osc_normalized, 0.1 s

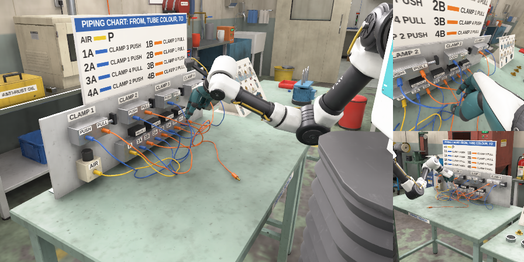R 493 -446 183, 45 9 -89, 18 -98 0, 14, tips 15 26 124, 15 68 125, 6 43 74, -10 40 66, -21 39 59. Base. Camera 353 537 528, 10 -92 -38, -99 -11 1

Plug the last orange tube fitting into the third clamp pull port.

[-0.017, 0.048, -0.019, 0.006, 0.002, 0.112, 0.71, 0.000, 0.000, 0.000, 0.000, 0.000, 0.000, 0.000, 0.000, 0.000, 0.000, 0.000, 0.000, 0.000, 0.000, 0.000, 0.000, 0.000, 0.000]
